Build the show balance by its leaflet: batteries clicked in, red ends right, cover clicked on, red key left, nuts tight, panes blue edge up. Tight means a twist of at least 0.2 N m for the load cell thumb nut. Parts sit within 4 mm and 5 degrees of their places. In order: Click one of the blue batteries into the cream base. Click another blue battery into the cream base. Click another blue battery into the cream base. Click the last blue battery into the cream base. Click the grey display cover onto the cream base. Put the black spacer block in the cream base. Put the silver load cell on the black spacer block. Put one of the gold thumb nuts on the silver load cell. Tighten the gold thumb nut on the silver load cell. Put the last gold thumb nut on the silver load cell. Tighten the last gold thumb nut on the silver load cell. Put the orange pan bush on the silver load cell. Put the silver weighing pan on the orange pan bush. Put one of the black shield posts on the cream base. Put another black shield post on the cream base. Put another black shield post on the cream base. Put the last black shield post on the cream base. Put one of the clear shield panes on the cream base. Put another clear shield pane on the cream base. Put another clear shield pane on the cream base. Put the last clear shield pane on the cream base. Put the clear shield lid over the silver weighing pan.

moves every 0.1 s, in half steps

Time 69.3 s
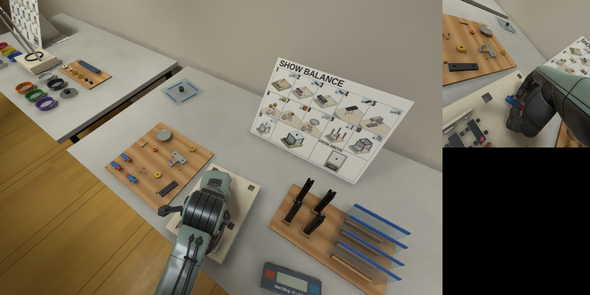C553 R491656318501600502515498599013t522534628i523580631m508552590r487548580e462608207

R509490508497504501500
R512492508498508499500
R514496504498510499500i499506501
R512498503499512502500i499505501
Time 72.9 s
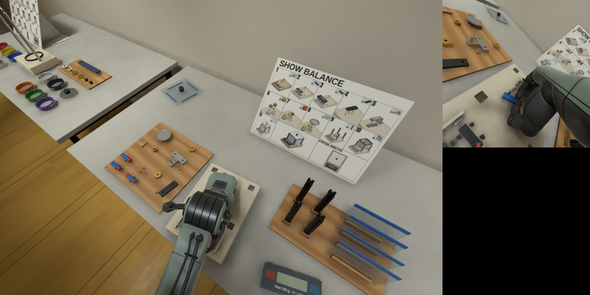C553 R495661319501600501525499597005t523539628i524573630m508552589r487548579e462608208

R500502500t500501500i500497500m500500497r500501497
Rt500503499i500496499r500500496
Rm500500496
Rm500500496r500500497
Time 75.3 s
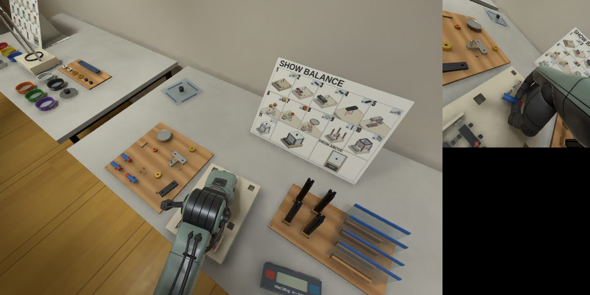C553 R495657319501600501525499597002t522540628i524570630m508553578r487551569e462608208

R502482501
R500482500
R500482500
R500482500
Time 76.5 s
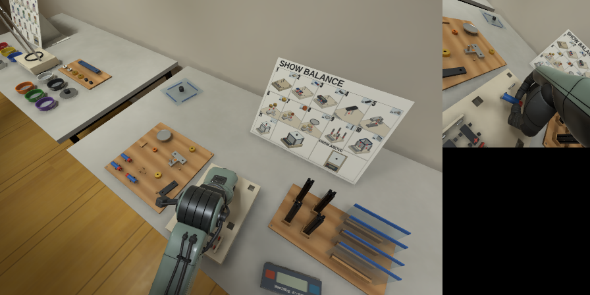C553 R495651316501600501529499596002t522540628i524570630m508553578r487551569e462608206

R500502467500512500500
R500502462500516500500
R499500461500516500500
R499500461500516500500
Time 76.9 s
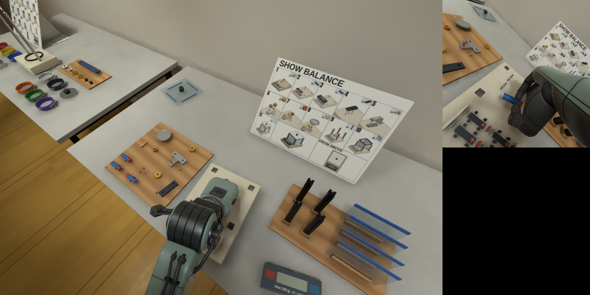C553 R495651308501600501539499592002t522540628i524570630m508553578r487551569e459609199

R500502460498516499500
R498502458497516501500
R497502460499518502500
R499502461500518500500
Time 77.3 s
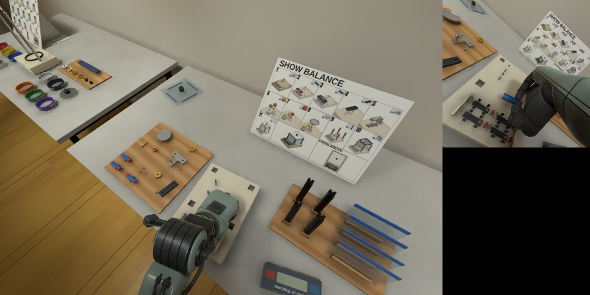C553 R494651299500600500551499586002t522540628i524570630m508553578r487551569e456608191

R499504461500516500500
R498506466500514500500
R498512477498510499500
R499516487
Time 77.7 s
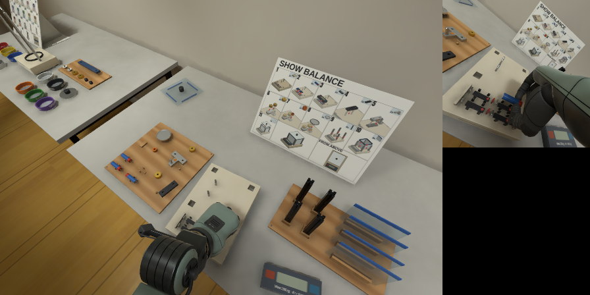C553 R494653292501600500560499580002t522540628i524570630m508553578r487551569e454608184

R499516494
R501514498
hold
hold
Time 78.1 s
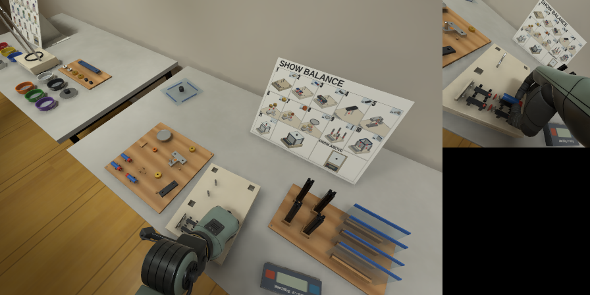C553 R494655291501600500560500580002t522540628i524570630m508553578r487551569e454607183

hold
R500502500
R500504500
R500506500
R500506500
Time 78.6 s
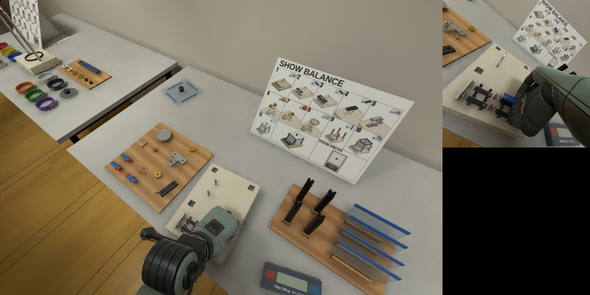C553 R494656291501600500560500580002t522540628i524570630m508553578r487551569e454607183

R500506500
R500506500
R500504500
R500504500
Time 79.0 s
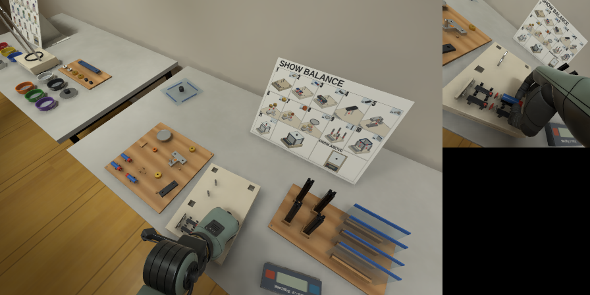C553 R494657292501600500560500580002t522540628i524570630m508553578r487551569e454607183

R500504500
R501504498
R500500500
hold
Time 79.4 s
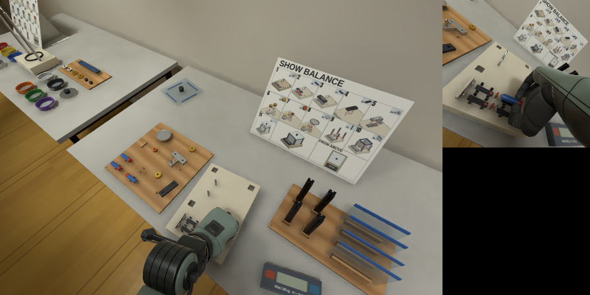C553 R494658291501600500560499580002t522540628i524569630m508553578r487551569e454607183

hold
Rt501504499
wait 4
R500500500
hold
R499500502
hold
hold
R500502500
R500504500
R500506500
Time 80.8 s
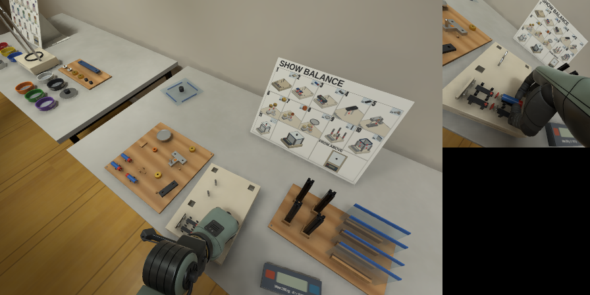C553 R494658292501600500560499580002t522541628i524569630m508553578r487551569e454607183

hold
R500500500
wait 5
Rt501503499
Rt500501500i500499500
Rt500499500i500501500
hold
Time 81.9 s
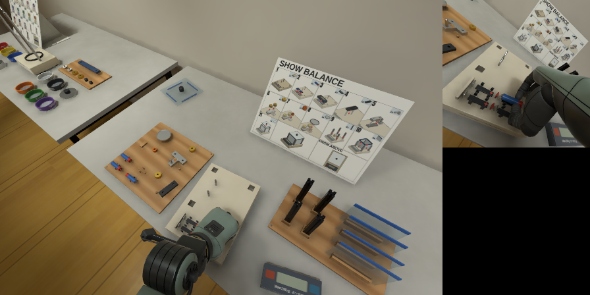C553 R494658292501600500560500580003t522540628i524570630m508553578r487551569e454607183

Rt500499500i500501500
Rt500499500i500501500
Rt500497500i499503500
Rt501493502i499508500m500499503r500499503
Rt500493501m500499506r500499506
Rt500494500i499504500m500499508r500499507
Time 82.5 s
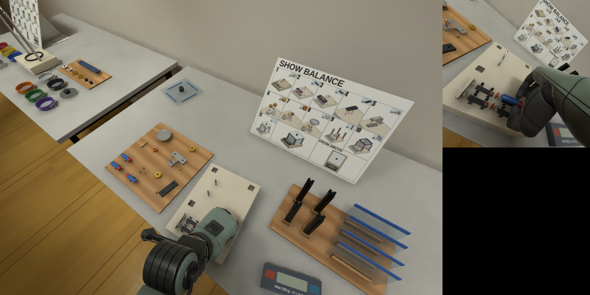C553 R494658292501600500560500580012t522534629i523577630m508552581r487550572e454607183

Rt500496500m500500507r500499506
Rm500500505r500499505
Rt500499500
Ri500500501
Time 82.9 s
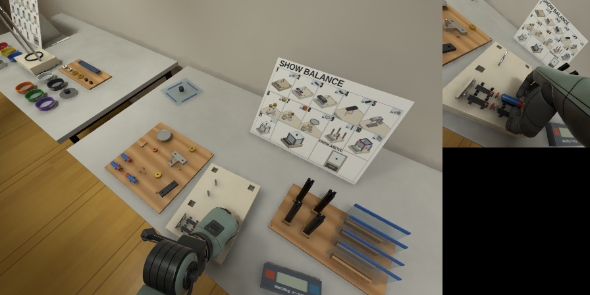C553 R494658292501600500560500580015t522531628i523578630m508552589r487548579e454607183

Rt500501500m500500501
R500496500
R500490500t500502500
R500484500t500502500
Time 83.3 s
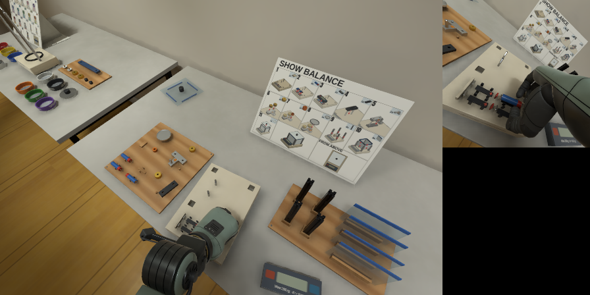C553 R494657291501600500560500580013t522533628i523579631m508552589r487548579e454607183

R500478500
R500476500
R500474500
R501478503
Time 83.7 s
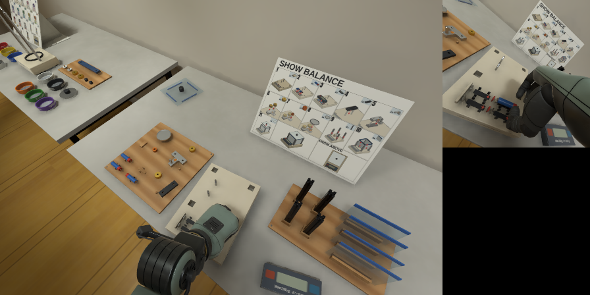C553 R494651291501600500560499580012t522534628i523579631m508552589r487548579e454607183

R501484503
R500492500
hold
R500500500
hold
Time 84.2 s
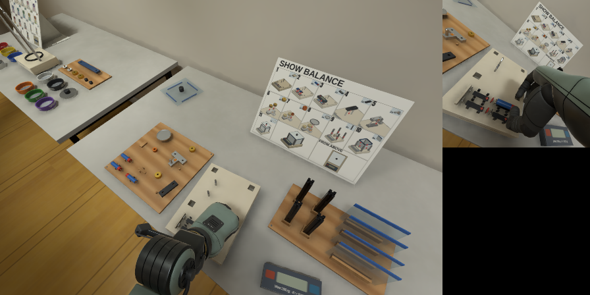C553 R494650292501600500560500580012t522534628i523579631m508552589r487548579e454608184

R500500500i500498499
Rt500504501i501495500
R498502499t500504500i501495500
R497502501500496500500t500504500i501495500
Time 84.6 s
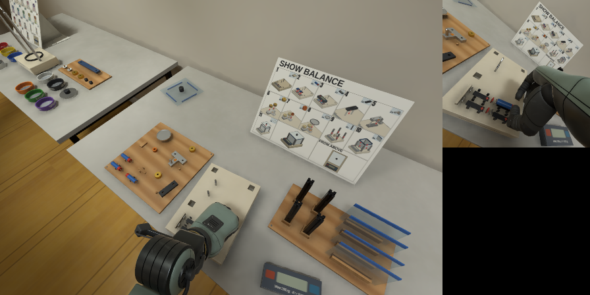C553 R494650292501600500560500580007t522537629i524574631m508552589r487548579e454608184

R496502502500494500500i500495500
R496504502500494500500t500502500i500495500
R496504502500494500500t500502500i500495500
R496504502500492500500t500502500i501495500
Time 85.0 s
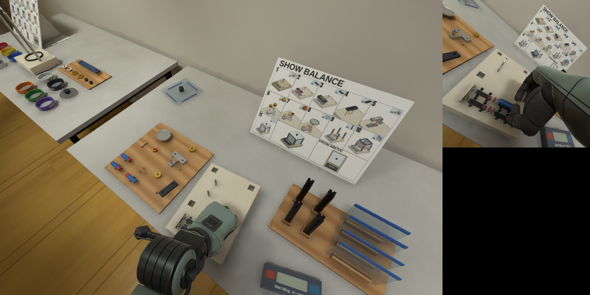C553 R493651292501600500556500583001t522540629i524568631m508552589r487548579e454607184

R496504502502492501500t500504500i501495500
R494504501501492503500t500504500i501495500
R494504501499492502500t500505500
R496506502t500504500
